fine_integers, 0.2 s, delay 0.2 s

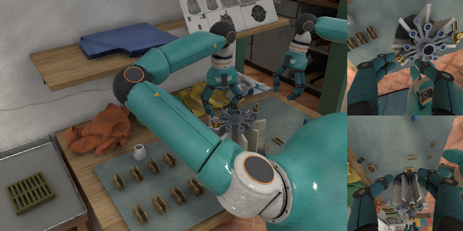R 428 -252 193, 0 26 -97, -100 0 0, 53, tips 0 -36 145, 12 35 146, -12 35 146. L 413 42 235, 0 0 -100, -44 -90 0, 40, tips 0 29 145, 12 -27 147, -12 -28 147. Base. Camera -257 574 753, 74 -41 -53, -51 -86 -6
42781,-25206,19283,-20815,20834,2749,5334,0,-3559,14529,1151,3509,14649,-1152,3462,14640,41285,4204,23505,-30589,7011,-38,3995,0,2928,14543,1152,-2746,14702,-1151,-2807,14677,0,0,0

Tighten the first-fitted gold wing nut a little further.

42782,-25209,19284,-20813,20830,2753,5362,0,-3589,14533,1152,3564,14645,-1151,3515,14631,41227,991,23437,-31296,2325,-5,4001,0,2920,14522,1151,-2757,14696,-1151,-2860,14680,3,-1,0
